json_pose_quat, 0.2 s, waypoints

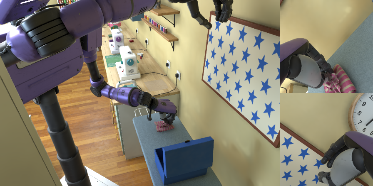R 791 507 1716, 37 37 -85, 60 60 53, 31, tips 26 54 218, 37 110 219, 7 110 219, -22 111 213, -48 114 191. L 542 575 923, -5 24 -97, -75 -65 -12, 0, tips 24 -77 216, 39 -91 221, 7 -87 219, -22 -88 213, -49 -92 191. Camera 1003 -496 1944, -47 70 -54, 85 52 -6
{"right": {"position": [0.791, 0.507, 1.716], "rotation": [0.106, 0.369, 0.888, 0.253], "gripper": 0.031, "thumb": [0.026, 0.054, 0.218], "index": [0.037, 0.110, 0.219], "middle": [0.007, 0.110, 0.219], "ring": [-0.022, 0.111, 0.213], "little": [-0.048, 0.114, 0.191]}, "left": {"position": [0.542, 0.575, 0.923], "rotation": [0.101, -0.905, 0.407, 0.075], "gripper": 0.000, "thumb": [0.024, -0.077, 0.216], "index": [0.039, -0.091, 0.221], "middle": [0.007, -0.087, 0.219], "ring": [-0.022, -0.088, 0.213], "little": [-0.049, -0.092, 0.191]}}

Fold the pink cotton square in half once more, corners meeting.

{"right": {"position": [0.789, 0.508, 1.717], "rotation": [0.106, 0.368, 0.888, 0.253], "thumb": [0.026, 0.053, 0.218], "middle": [0.007, 0.111, 0.219], "ring": [-0.022, 0.110, 0.213]}, "left": {"position": [0.539, 0.586, 0.936], "rotation": [0.059, -0.911, 0.408, 0.024], "thumb": [0.031, -0.106, 0.203], "index": [0.035, -0.069, 0.212], "middle": [0.008, -0.078, 0.215], "ring": [-0.022, -0.089, 0.213], "little": [-0.049, -0.093, 0.191]}}
